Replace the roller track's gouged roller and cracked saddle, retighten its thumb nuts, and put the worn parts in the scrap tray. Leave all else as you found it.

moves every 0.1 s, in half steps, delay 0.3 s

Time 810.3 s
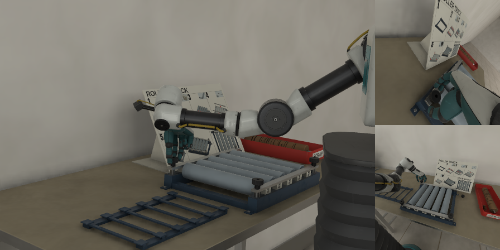C511 R495609674500600500526500597047t515516624i524578625m507578625r490541564l478540558e565566624

R502496499501410502500
R502496499501412502500
R501496498500410500500
R501496498500412500500
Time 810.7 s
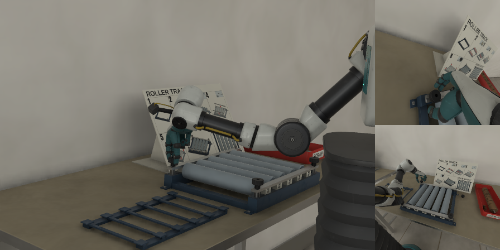C511 R496609674500600499469501595047t515516624i524578625m507578625r490541566l479539559e577578623

R501496498500412500500
R502498499500410500500
R501496498500410500500
R501496498500410500500
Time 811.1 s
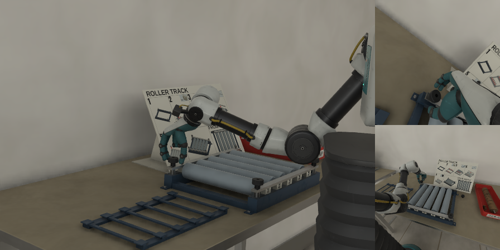C511 R495609674500600500422500562047t515516624i524578625m507578625r490541566l479539559e586583630

R501496498498412501500
R502496499498412501500
R502496499498412501500
R502496499498410501500
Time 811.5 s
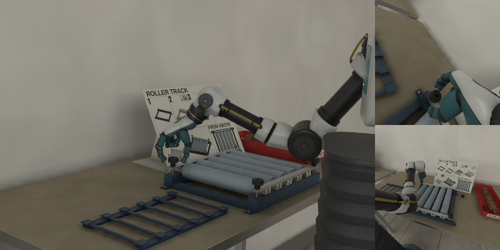C511 R495609674501600501400500508047t515516624i524578625m507578625r490541566l479539559e589582642

R501496498498412499500
R501494498498416501500
R501494498500420500500
R502494499500430500500
